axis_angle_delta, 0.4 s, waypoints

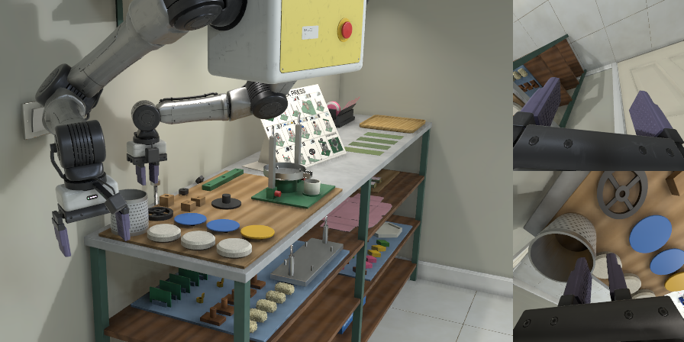R 493 -15 145, 0 0 -100, -27 -96 0, 24. L 56 447 228, -1 -9 -100, 30 95 -9, 94. Base. Camera -874 1055 668, 65 -71 -28, -74 -67 2

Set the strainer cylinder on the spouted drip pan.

right position: 0.0 1.1 -0.2; rotation: 0.00 0.00 1.00 1.5
left position: 0.0 0.0 0.0
base: 0.0 0.0 0.0
